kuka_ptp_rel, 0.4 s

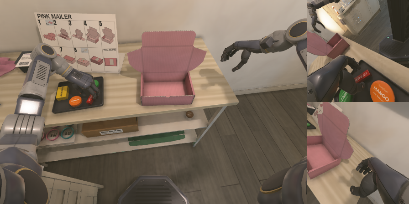R joints 59 78 -70 66 97 -69 -24, 598 -335 179, -1 21 -98, 89 45 9, 51, tips 15 14 124, 21 80 125, 4 80 125, -13 81 122, -28 83 109. L joints 40 61 -43 45 73 -108 -104, 527 318 44, 0 0 -100, 19 98 0, 41, tips 15 -18 124, 23 -75 126, 6 -75 125, -10 -40 66, -21 -39 60. Torso joints 585. Base. Head 0 55. Camera 106 0 595, 57 0 -82, 0 -100 0

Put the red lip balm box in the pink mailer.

R: PTP_REL {A1 0.04, A2 -0.01, A3 0.00, A4 0.05, A5 0.00, A6 0.00, A7 0.01}
R: GRIP(51.7)
L: PTP_REL {A1 -0.46, A2 -1.12, A3 -0.34, A4 -2.14, A5 -0.97, A6 1.93, A7 -2.30}
L: GRIP(39.9)
L: SET_thumb({thumb_x -0.4, thumb_y 2.2, thumb_z 1.0})
L: SET_index({index_x 0.0, index_y -2.7, index_z 0.3})
L: SET_middle({middle_x 0.0, middle_y -1.4, middle_z 0.5})
L: SET_ring({ring_x 0.0, ring_y -0.5, ring_z 1.4})
